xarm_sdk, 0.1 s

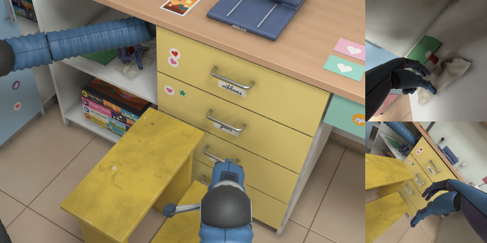R 677 87 637, 9 19 -98, 42 88 21, 65, tips 15 1 143, 24 81 142, 6 81 142, -9 31 71. L 619 812 422, 0 0 -100, 68 -73 0, 46, tips 15 -28 144, 23 -86 143, 6 -91 142, -9 -32 70. Camera 457 -385 1448, 18 65 -74, 97 -24 3
right.set_servo_cartesian([677.0, 87.2, 637.3, 167.9, -0.2, 154.7])
right.set_gripper_position(477)
right.move_thumb(14.9, 1.1, 143.1)
right.move_index(23.8, 81.1, 142.4)
right.move_middle(6.0, 81.3, 141.8)
right.move_ring(-8.7, 31.0, 70.7)
left.set_servo_cartesian([618.7, 811.6, 421.9, 179.8, -0.1, 42.7])
left.set_gripper_position(335)
left.move_thumb(14.8, -27.6, 144.2)
left.move_index(23.3, -85.6, 142.8)
left.move_middle(6.1, -91.3, 142.1)
left.move_ring(-8.6, -31.6, 70.2)

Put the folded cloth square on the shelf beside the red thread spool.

right.set_servo_cartesian([677.2, 87.3, 637.1, 167.9, -0.2, 154.7])
right.move_thumb(15.0, 1.0, 143.1)
right.move_index(23.8, 81.3, 142.4)
right.move_middle(6.0, 81.2, 141.7)
right.move_ring(-8.7, 31.0, 70.8)
left.set_servo_cartesian([618.6, 811.4, 432.2, 179.9, 0.0, 42.6])
left.set_gripper_position(273)
left.move_thumb(14.8, -27.0, 144.2)
left.move_index(23.7, -76.2, 142.4)
left.move_middle(6.1, -79.8, 142.0)
left.move_ring(-8.6, -31.0, 70.0)
